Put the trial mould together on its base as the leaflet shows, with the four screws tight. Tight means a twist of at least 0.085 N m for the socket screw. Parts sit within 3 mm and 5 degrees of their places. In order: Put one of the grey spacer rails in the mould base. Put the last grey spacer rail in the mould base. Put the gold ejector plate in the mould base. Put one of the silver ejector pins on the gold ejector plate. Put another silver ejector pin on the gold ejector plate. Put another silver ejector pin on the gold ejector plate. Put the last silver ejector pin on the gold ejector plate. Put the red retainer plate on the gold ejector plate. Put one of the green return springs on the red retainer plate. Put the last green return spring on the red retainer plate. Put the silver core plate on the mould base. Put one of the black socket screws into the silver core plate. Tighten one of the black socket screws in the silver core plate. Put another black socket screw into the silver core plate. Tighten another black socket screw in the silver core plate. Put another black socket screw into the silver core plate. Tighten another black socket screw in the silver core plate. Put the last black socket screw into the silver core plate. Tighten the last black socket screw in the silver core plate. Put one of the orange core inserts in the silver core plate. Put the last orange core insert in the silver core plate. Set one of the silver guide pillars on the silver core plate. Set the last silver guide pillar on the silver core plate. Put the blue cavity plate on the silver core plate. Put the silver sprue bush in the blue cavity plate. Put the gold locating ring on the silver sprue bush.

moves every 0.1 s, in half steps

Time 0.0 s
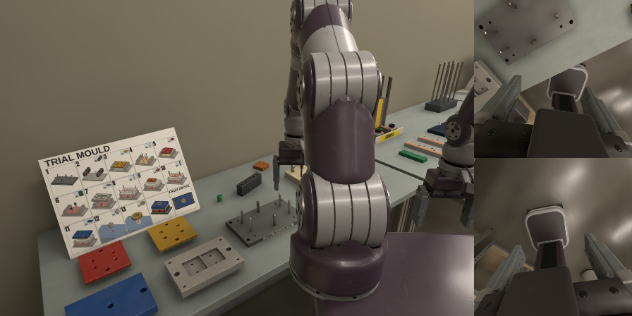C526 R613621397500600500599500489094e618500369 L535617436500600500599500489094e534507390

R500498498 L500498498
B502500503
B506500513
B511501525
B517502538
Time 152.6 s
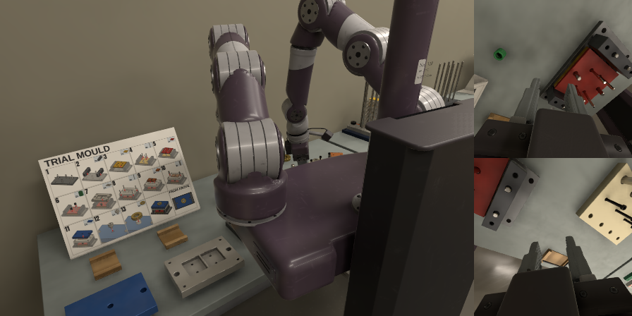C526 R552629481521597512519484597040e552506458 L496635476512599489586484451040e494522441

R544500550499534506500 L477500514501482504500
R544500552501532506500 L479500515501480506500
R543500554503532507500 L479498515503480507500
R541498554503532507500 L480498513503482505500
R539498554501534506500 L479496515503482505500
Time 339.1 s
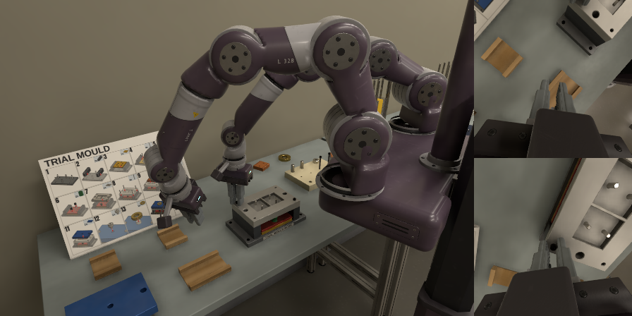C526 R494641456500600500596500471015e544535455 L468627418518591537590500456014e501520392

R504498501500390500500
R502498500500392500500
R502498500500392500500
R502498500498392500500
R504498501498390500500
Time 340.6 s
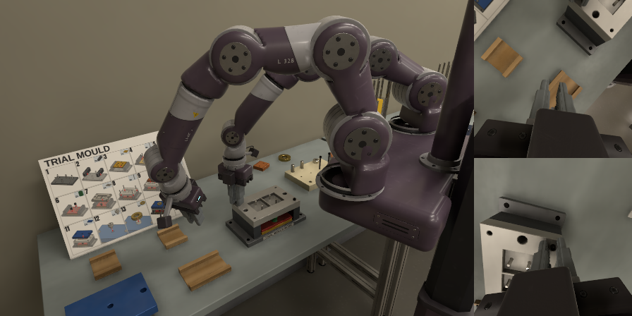C526 R494641456500600499412501548015e544535456 L468627418518591537590500456014e501520392

hold
hold
hold
R504498499500500502485
hold
hold
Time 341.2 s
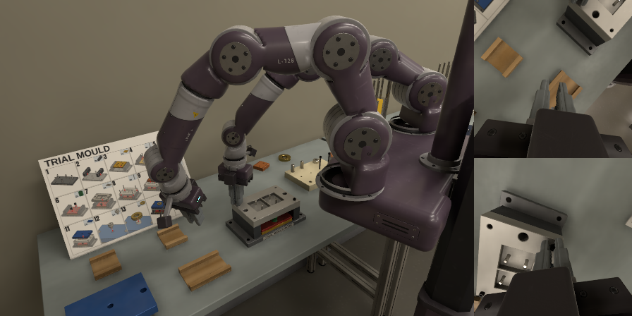C526 R494641456500600500410500543009e544535455 L468627418518591537590500456014e501520392

hold
R502498500500524500500
R502500500500566500500
R504500501500598500500
R504500501498608500500
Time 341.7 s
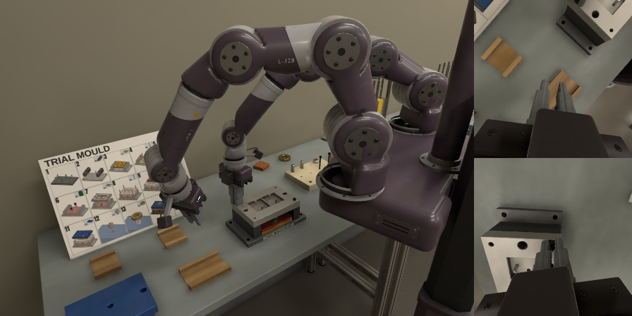C526 R494641456500600500435500576009e544535455 L468627418518591537590500456014e501520392

R504500501498592500500
R504500501500560500500
R504500499500534500500
R504500499500520500500
R504500499500514500500
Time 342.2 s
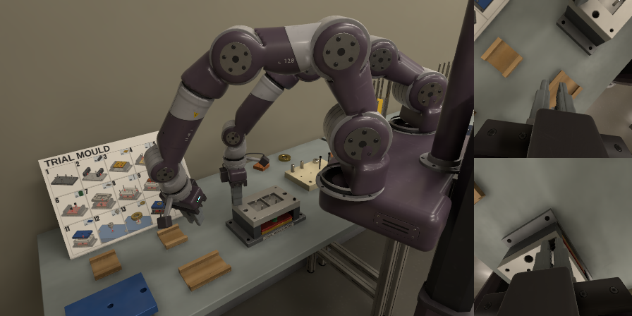C526 R494641456500600500480500598009e544535455 L468627418518591537590500456014e501520392

R504500499500510500500
R504500499500508500500
R504500499500508500500
R504500499500506500500
hold
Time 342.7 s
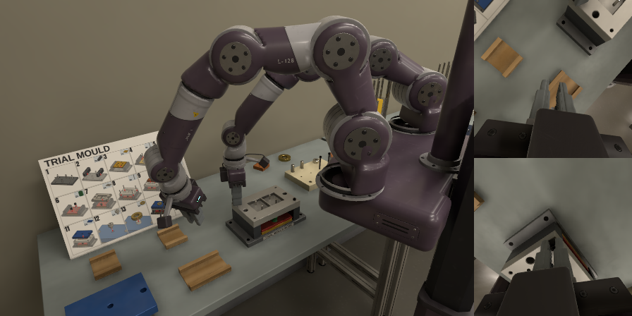C526 R494641456500600500488500599009e544535455 L468627418518591537590500456014e501520392

hold
R502500498498512500500
R502500500498522500500
R504500501500528500500
R504500501500526500500
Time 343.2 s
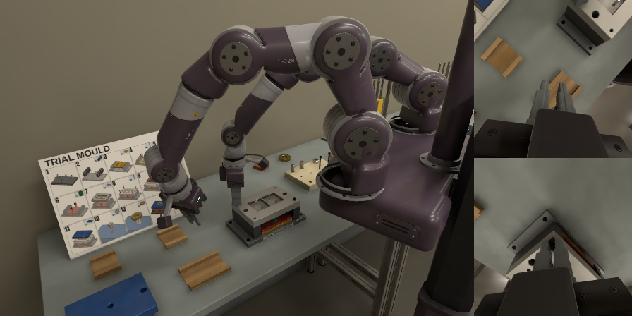C526 R494641456500600500501500600009e544535456 L468627418518591537590500456014e501520392

R504500501500520500500
R504500501500514500500
R504498501500510500500
R504498501500508500500
R502498500500508500500
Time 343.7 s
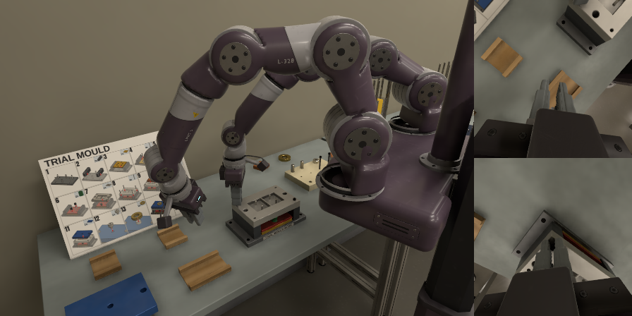C526 R494641456500600500514500599009e544535456 L468627418518591537590500456014e501520392

R502498500500508500500
hold
hold
R502498500500504500500
R504498501500506502500
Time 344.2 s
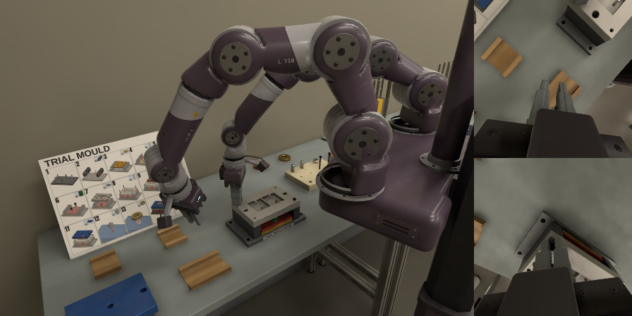C526 R494641456501600500519500598008e544535456 L468627418518591537590500456014e501520392

R504498501500508502500
R504498501500508500500
R504498501500508498500
R504498501500508500500
hold
